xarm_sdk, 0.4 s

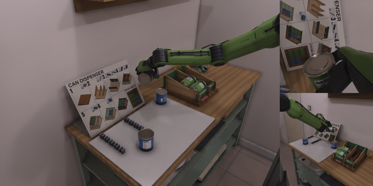R 422 -648 1025, -43 -48 -77, 74 -67 0, 67, tips 17 5 125, 24 87 125, 6 87 125, -10 38 59. Base. Camera 810 326 1541, -28 -81 -52, -94 34 -2
arm.set_servo_cartesian([422.4, -648.4, 1024.9, -179.8, 40.0, 48.1])
arm.set_gripper_position(591)
arm.move_thumb(16.9, 5.2, 124.7)
arm.move_index(23.6, 86.7, 125.5)
arm.move_middle(6.1, 87.1, 125.2)
arm.move_ring(-10.0, 37.9, 58.8)
base.move(0.0, 0.0, 0.0)

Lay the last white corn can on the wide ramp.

arm.set_servo_cartesian([422.3, -647.5, 1026.7, -179.9, 40.0, 48.0])
arm.set_gripper_position(461)
arm.move_thumb(18.1, 46.5, 116.7)
arm.move_index(21.7, 65.3, 123.0)
arm.move_middle(5.9, 65.6, 121.0)
arm.move_ring(-10.0, 37.8, 58.8)
base.move(0.0, 0.0, -1.7)
